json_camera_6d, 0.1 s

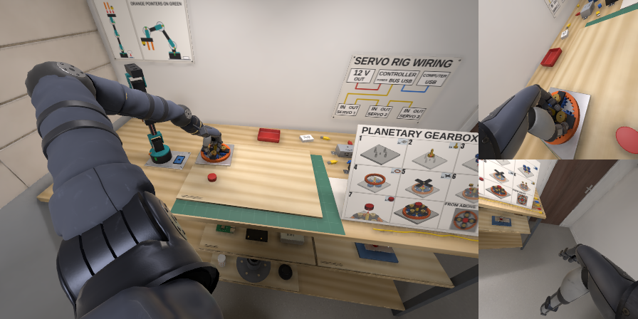R 534 353 11, 0 77 64, 79 -40 47, 96, tips 15 -12 123, 21 106 124, 4 106 125, -13 107 122, -28 104 102. L -107 -35 804, 1 77 64, -73 44 -52, 16, tips 16 -25 124, 15 -68 125, 6 -44 74, -10 -41 66, -21 -39 59. Base. Head 52 40. Camera 546, 0 -77 -64
{"right": {"position": [0.534, 0.353, 0.011], "rotation": [-0.617, -0.505, 0.604, 0.787, -0.396, 0.474], "gripper": 0.096, "thumb": [0.015, -0.012, 0.123], "index": [0.021, 0.106, 0.124], "middle": [0.004, 0.106, 0.125], "ring": [-0.013, 0.107, 0.122], "little": [-0.028, 0.104, 0.102]}, "left": {"position": [-0.107, -0.035, 0.804], "rotation": [0.684, 0.462, -0.565, -0.730, 0.440, -0.523], "gripper": 0.016, "thumb": [0.016, -0.025, 0.124], "index": [0.015, -0.068, 0.125], "middle": [0.006, -0.044, 0.074], "ring": [-0.010, -0.041, 0.066], "little": [-0.021, -0.039, 0.059]}, "base": [0.000, 0.000, 0.000], "head": [0.905, 0.696]}

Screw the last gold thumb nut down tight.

{"right": {"position": [0.534, 0.353, 0.011], "rotation": [-0.617, -0.505, 0.603, 0.787, -0.396, 0.474], "gripper": 0.096, "thumb": [0.015, -0.012, 0.123], "index": [0.021, 0.106, 0.124], "middle": [0.004, 0.106, 0.125], "ring": [-0.013, 0.107, 0.122], "little": [-0.028, 0.104, 0.102]}, "left": {"position": [-0.108, -0.035, 0.804], "rotation": [0.684, 0.463, -0.564, -0.729, 0.440, -0.524], "gripper": 0.011, "thumb": [0.015, -0.031, 0.124], "index": [0.015, -0.064, 0.125], "middle": [0.006, -0.044, 0.075], "ring": [-0.010, -0.041, 0.066], "little": [-0.021, -0.040, 0.059]}, "base": [0.000, 0.000, 0.000], "head": [0.905, 0.696]}
